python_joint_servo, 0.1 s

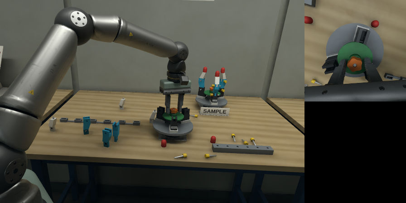R joints -31 43 -44 79 30 71 98, 634 44 110, 0 0 -100, -92 40 0, 39. Torso joints 461. Base. Camera 19 -498 465, 63 68 -37, 74 -67 3
arm.servo_j([-0.538, 0.745, -0.769, 1.373, 0.523, 1.235, 1.714])
arm.gripper.move(0.039)
torso.move(0.461)
base.move(0.000, 0.000, 0.000)

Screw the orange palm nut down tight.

arm.servo_j([-0.478, 0.711, -0.658, 1.371, 0.440, 1.210, 1.291])
